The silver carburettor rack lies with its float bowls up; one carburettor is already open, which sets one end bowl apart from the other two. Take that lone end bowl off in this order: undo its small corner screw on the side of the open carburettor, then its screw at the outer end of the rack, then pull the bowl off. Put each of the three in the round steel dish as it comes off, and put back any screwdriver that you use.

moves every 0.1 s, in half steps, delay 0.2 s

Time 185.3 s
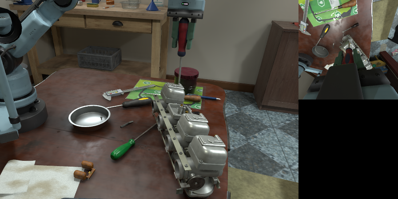C528 R524547414496599486591498460031

R501500502499620481500
R501500502499620481500
R503500501499620481500
R503500501499620481500
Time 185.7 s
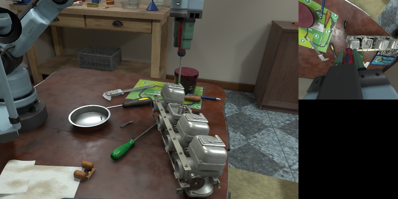C528 R524547415498599488528489405031

R503498501498622479500
R502498499498620479500
R502500499499620481500
R502500499499620481500
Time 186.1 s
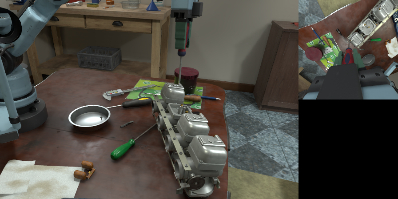C528 R525547415501599487445490417031

R502498499499620481500
R501498497499620481500
R501500497499620481500
R499500498498620479500
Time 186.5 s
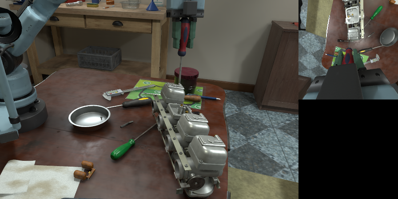C528 R525547415502599485401500487031

R499498498499614481500
R499498498499574487500
hold
hold
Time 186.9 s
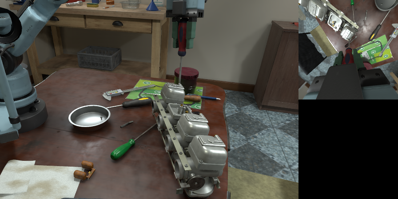C528 R525547414501598482423512562031

R500500500500500500500
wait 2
R498508501500502500500
R498514501499494503500
R498510501499454509500
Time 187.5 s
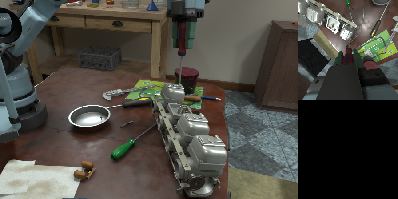C528 R525547414501598482426513566031

R501504502502410514500
R498504501501386519500
R498504501502378521500
R500504500502378521500
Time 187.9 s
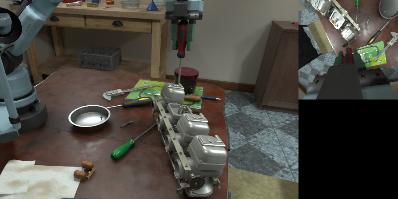C528 R525548414502598482406508532031

R500504500503378523500
R498504501502378521500
R498504501502378521500
R498504501502378521500
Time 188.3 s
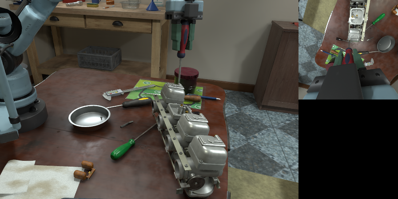C528 R524548415502599486414494449031

R497504499502378521500
R497504499502378521500
R497504499502378521500
R497504499502378521500
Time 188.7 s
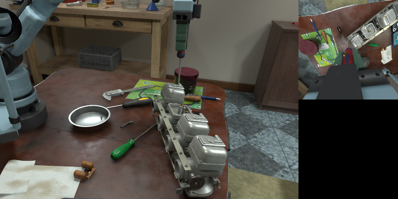C528 R524548415500599487483488402031

R499504498502378521500
R499504498502378521500
R499504498502378521500
R499504498502378521500
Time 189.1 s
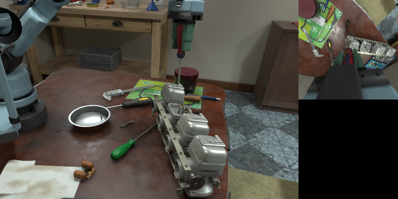C528 R524548415497599487565492424031

R499504498502378521500
R499504498502378521500
R501504497502378521500
R501504497502378521500
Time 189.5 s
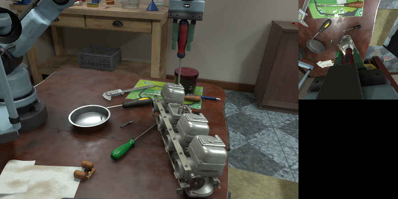C528 R524548414496599484600504499031

R502502499501386519500
R502496499501426513500
R504490500500478504500
R502490499500540494500
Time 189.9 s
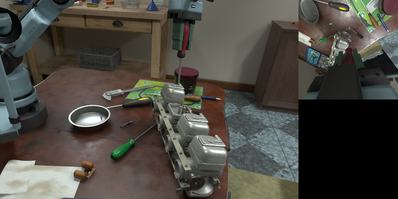C528 R524548414496598482569516571031

R498494501498590486500
R498498501499616481500
R499500503499620481500
R499500503499620481500
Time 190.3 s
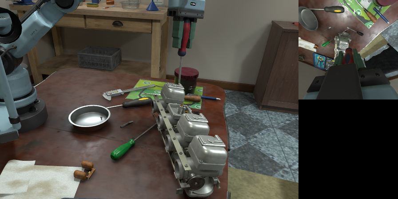C528 R524546414495598483590512542031

R499500503499618481500
R501500502498620479500
R501500502498620479500
R501500502499622481500
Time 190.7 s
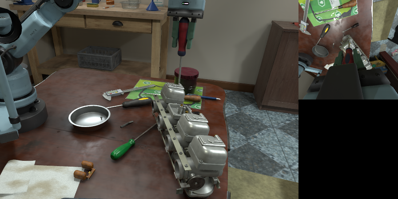C528 R524547414495599486592499460031

R501500502499620481500
R501500502499620481500
R503498501499622481500
R503498501499620481500
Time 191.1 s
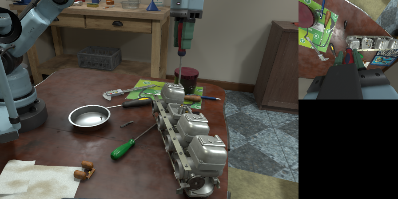C528 R524547415498599487529489405031

R503500501499620481500
R502500499498622479500
R502498499498622479500
R502498499499620481500
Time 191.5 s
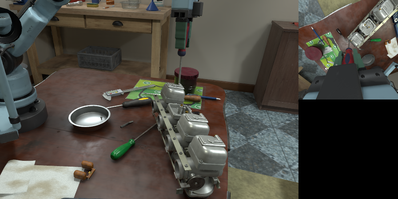C528 R525547415500599487446489417031

R502500499499620481500
R501500497497620482500
R501500497496620480500
R499498498498620479500
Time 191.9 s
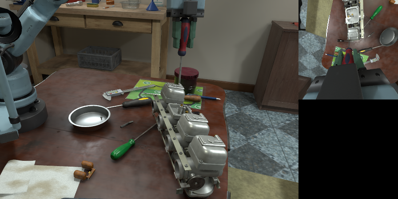C528 R525547415502599485401500487031

R499498498499612481500
R499498498500572489500
R499500498500530496500
R500500500499506498500
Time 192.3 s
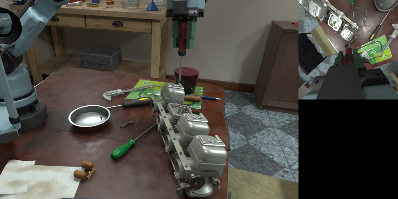C528 R525546414501598482422512562031

hold
hold
R497506499
R496514500501494502500
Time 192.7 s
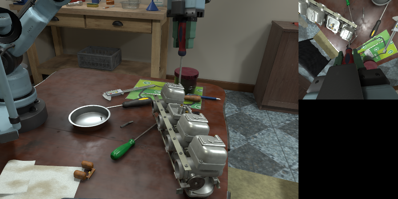C528 R525546414501598481426513566031

R498512501501456508500
R499504503502410514500
R501504502501384519500
R499504503502380521500
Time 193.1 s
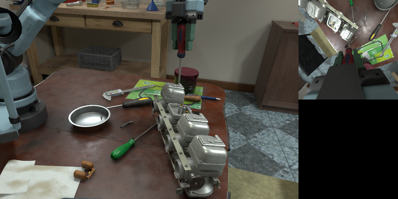C528 R525548414501598482414510550031

R500504500503378523500
R498504501503378523500
R498502501502380521500
R498504501502378521500
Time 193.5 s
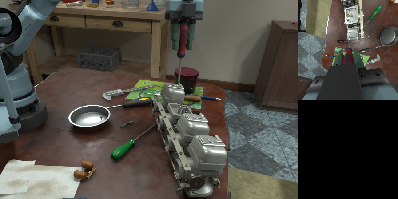C528 R524548415502599485405497468031

R498502501502378521500
R497502499502378521500
R497502499502378521500
R497502499502378521500
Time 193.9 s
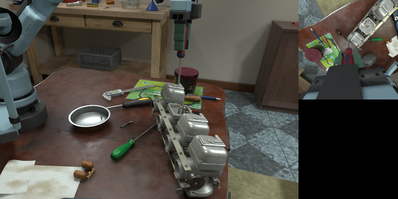C528 R524548415500599487463488408031

R497502499502380521500
R499502498503378523500
R499502498502380521500
R499502498502380521500
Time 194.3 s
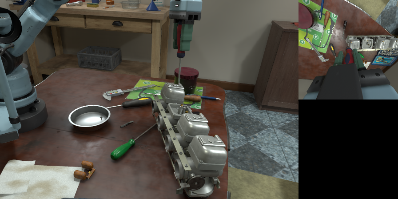C528 R524548415498599487547490412031

R499502498502378521500
R499502498502378521500
R499502498502378521500
R500502500502380521500
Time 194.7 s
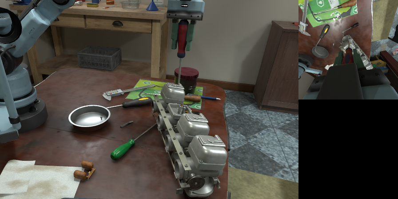C528 R524548414496599485598501479031

R500502500502378521500
R500502500501388519500
R502494499501426513500
R504488498500478504500
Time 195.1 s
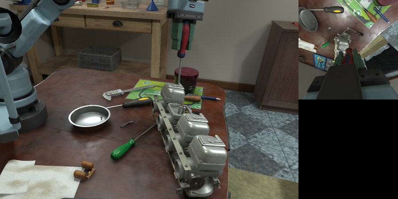C528 R524548414496598482579514559031

R502490499500542494500
R498496501498590486500
R499500503499614481500
R499500503499620481500
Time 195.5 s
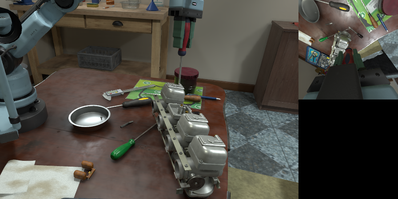C528 R524546414496598482579514560031

R499500503499622481500
R499500503499622481500
R501500502498620479500
R501498502499620481500
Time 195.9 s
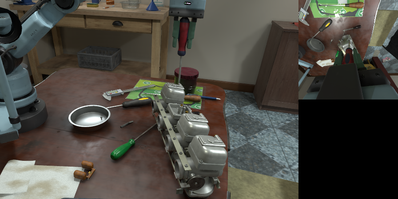C528 R524546414495599485598502480031

R501498502499620481500
R501500502497620482500
R501500502497620482500
R503500501499620481500
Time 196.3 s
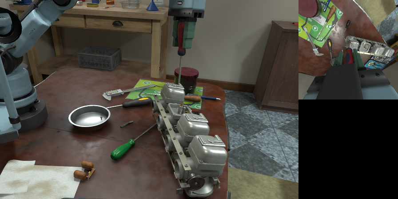C528 R524546415497599487549491413031

R503500501498620479500
R502500499498620479500
R503498501498620479500
R502498499499620481500
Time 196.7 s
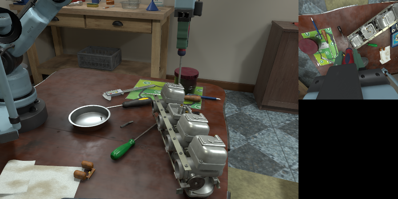C528 R525546415500599487465488407031

R502498499499620481500
R501500497499622481500
R501500497498622479500
R501500497498620479500
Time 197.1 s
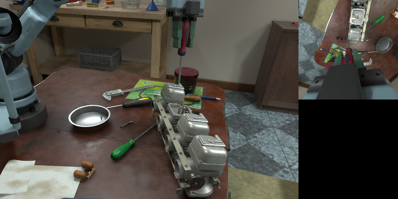C528 R525546415502599485406496466031

R499498498498620479500
R499498498498612484500
R499500498498572490500
R500500500500530496500
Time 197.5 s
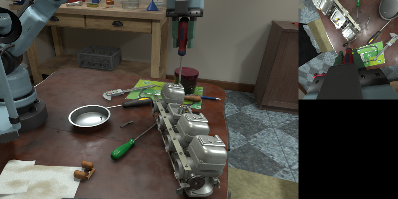C528 R525546414502598482413510548031

hold
hold
hold
R499506498497502499500
R497514499498494501500
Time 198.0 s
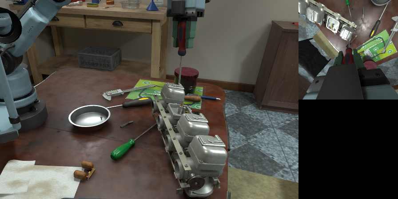C528 R525546414501598482426513566031

R498512501500454506500
R498504501502410514500
R500504500501384519500
R501504502502380521500
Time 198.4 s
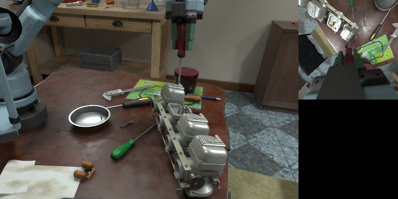C528 R525548414502598482414511550031

R501504502500378522500
R498504501502378521500
R498502501502378521500
R498502501502378521500
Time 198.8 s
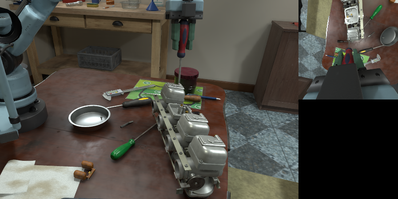C528 R524548415502599484405497468031

R498502501500378522500
R497502499502378521500
R497502499502380521500
R499502498500380522500
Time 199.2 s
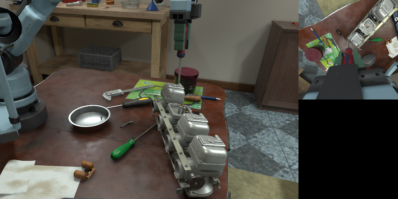C528 R524548415501599486463488408031

R499502498500378522500
R499502498500378522500
R497502497500378522500
R499502498500378522500
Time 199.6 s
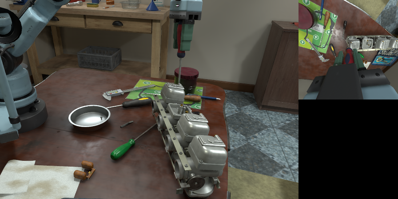C528 R524548415498599487546490412031

R499502498500378522500
R499502498502378521500
R498502496502378521500
R501502497502380521500
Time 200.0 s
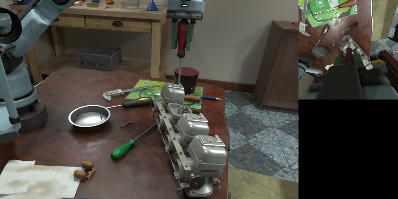C528 R524548414496599484598501478031

R501502497500378522500
R502502499499386520500
R501502497501424513500
R499502498500470506500
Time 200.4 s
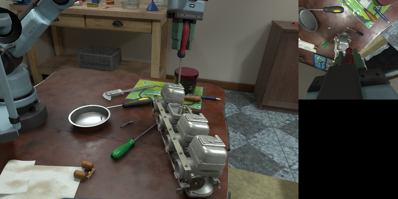C528 R524548414496598482580514559031

hold
hold
R502494499
R502488499500508500500
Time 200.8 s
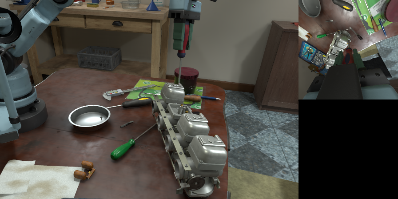C528 R524548414497598481564516575031

R500490500499548492500
R498496501498590486500
R499500503499614481500
R501500502499618481500
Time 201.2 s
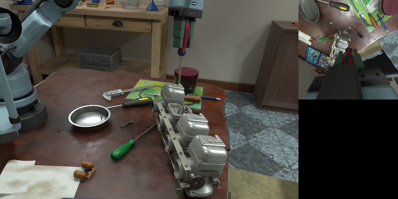C528 R524546414496598482573515567031

R501500502498620479500
R499500503498620479500
R499500503498622479500
R501498502501622480500
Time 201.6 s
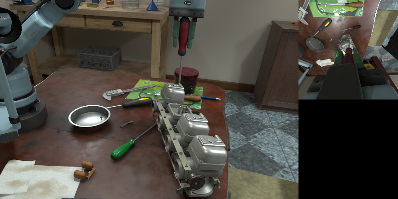C528 R524546414496599484598501481031

R501498502501620480500
R501500502499620481500
R501500502498620479500
R503500501498620479500
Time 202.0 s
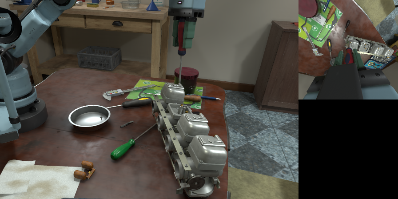C528 R524546415497599487549490413031

R503500501498620479500
R502500499499620481500
R502498499499620481500
R502498499500622478500
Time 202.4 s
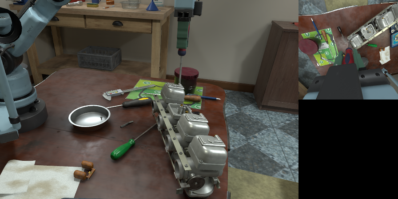C528 R525546415500599486465487407031

R502498499498620479500
R501500497498620479500
R501500497499620481500
R501500497500620478500
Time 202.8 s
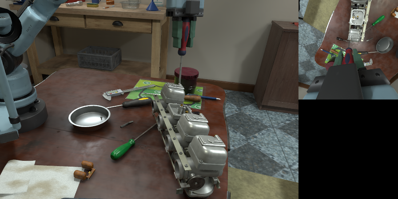C528 R525546415502599484406496466031

R499498498498620479500
R499498498499612481500
R500500500499574487500
R500500500
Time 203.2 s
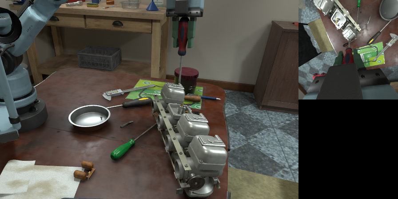C528 R525546414502598482413510548031

R500498500500506500500
R500498500
hold
hold
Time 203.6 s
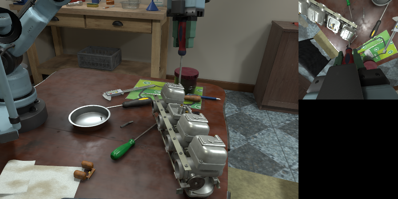C528 R525546414501598481426513566031

R498508501
R498516501502494499500
R498514501502454506500
R498504501502410514500
R501504502501386519500
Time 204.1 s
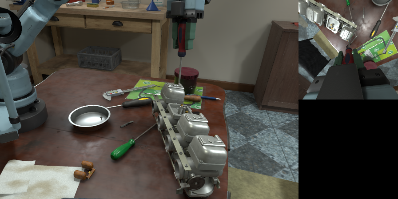C528 R525548414501598482425513565031

R501504502502380521500
R500504500502378521500
R498504501502378521500
R498504501502378521500
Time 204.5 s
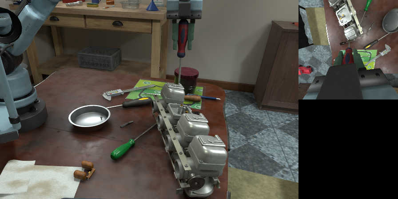C528 R525548415503599484400503500031

R498504501502378521500
R497504499502378521500
R497504499502378521500
R497504499502378521500
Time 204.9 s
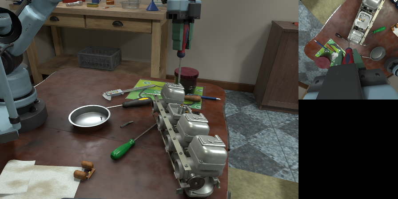C528 R524548415501599487435491424031

R499504498502378521500
R499504498502378521500
R499504498502378521500
R499504498501378519500
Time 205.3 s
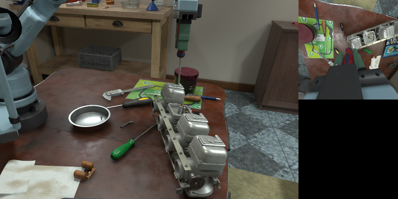C528 R524548415498599488516488402031

R499504498501378519500
R500504500502376521500
R502504499502378521500
R502504499502378521500
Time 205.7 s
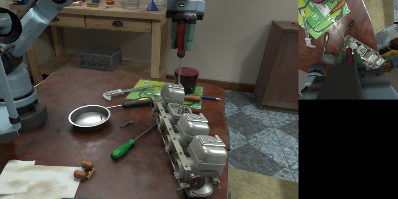C528 R524548414496599486586496449031

R501504497502378521500
R501504497501378519500
R502502499503386518500
R504496498501426513500
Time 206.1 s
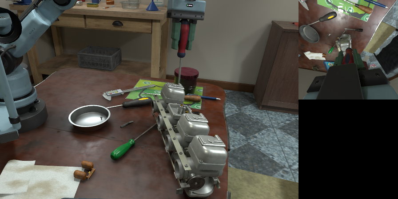C528 R524548414496598483594510531031

R504490500500478504500
R503490501500542494500
R498496501500590485500
R498498501499614481500
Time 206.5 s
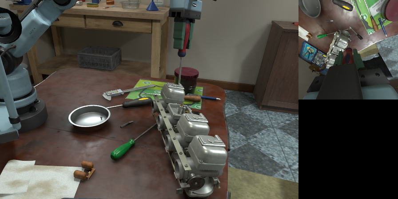C528 R524547414497598481565516574031

R498500501499618481500
R498500501499622481500
R499500503499622481500
R499498503499620481500
